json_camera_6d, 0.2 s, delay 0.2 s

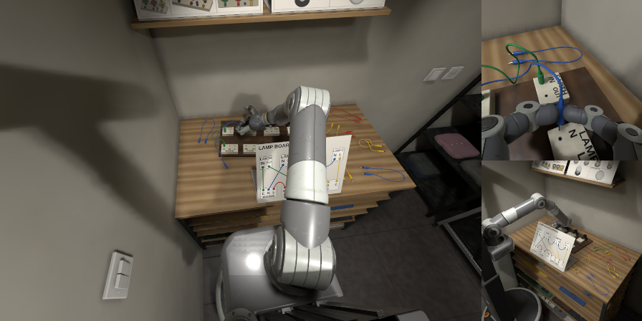R -10 -203 1112, -77 7 63, 37 -76 54, 4, tips 0 -16 158, 30 126 155, 0 12 160, -30 126 156. Base. Head -9 55. Camera 876, 0 -57 -82
{"arm": {"position": [-0.010, -0.203, 1.112], "rotation": [-0.518, -0.649, -0.558, 0.369, -0.758, 0.539], "gripper": 0.004, "thumb": [0.000, -0.016, 0.158], "index": [0.030, 0.126, 0.155], "middle": [0.000, 0.012, 0.160], "ring": [-0.030, 0.126, 0.156]}, "base": [0.000, 0.000, 0.000], "head": [-0.163, 0.961]}

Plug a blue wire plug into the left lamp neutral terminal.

{"arm": {"position": [-0.008, -0.201, 1.114], "rotation": [-0.517, -0.647, -0.561, 0.376, -0.760, 0.530], "gripper": 0.000, "thumb": [0.000, -0.012, 0.155], "index": [0.030, 0.126, 0.155], "middle": [0.000, 0.005, 0.157], "ring": [-0.030, 0.127, 0.155]}, "base": [0.000, 0.000, 0.000], "head": [-0.162, 0.961]}
